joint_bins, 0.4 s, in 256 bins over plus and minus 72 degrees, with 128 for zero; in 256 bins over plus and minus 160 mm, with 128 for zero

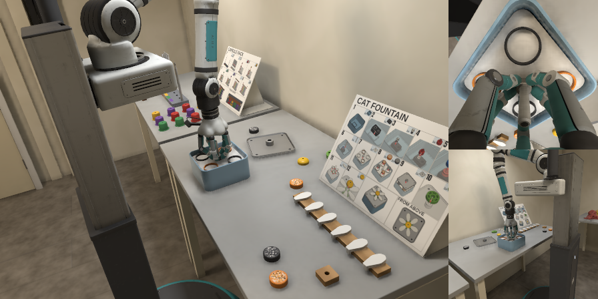R joints -18 60 133 0 -13 34, 320 85 86, 0 0 -100, 96 -27 0, 23, tips 0 -19 146, 19 -5 146, 13 17 147, -11 16 146, -18 -6 147. Torso joints 930. Base. Camera -122 -983 686, 36 82 -45, 87 -46 -14

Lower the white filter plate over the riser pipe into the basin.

128 121 132 128 131 128 70 128 117 129 138 124 129 134 136 128 122 136 128 118 124 128 128 128 128 128
